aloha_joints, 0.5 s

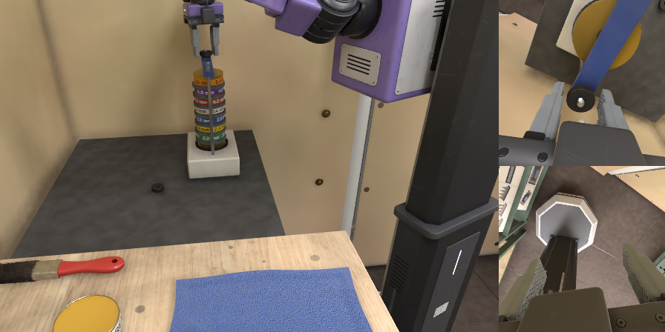R joints 155 31 56 136 -23 -74 77, 290 -80 1126, 0 0 -100, 34 -94 0, 94. L joints 134 62 47 109 -42 -99 -117, 474 311 1088, 0 0 -100, 9 100 0, 42. Torso joints 824. Base. Camera -528 729 1339, 76 -42 -49, -48 -88 -1
[2.347, 1.090, 0.822, 1.898, -0.736, -1.726, -2.049, 0.45, 2.698, 0.540, 0.978, 2.373, -0.402, -1.291, 1.342, 1.00, 0.824, 0.000, 0.000, 0.000]

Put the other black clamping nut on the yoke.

[2.376, 1.075, 0.797, 1.900, -0.728, -1.724, -1.799, 0.45, 2.697, 0.540, 0.978, 2.374, -0.403, -1.289, 1.343, 1.00, 0.825, 0.000, 0.000, 0.000]
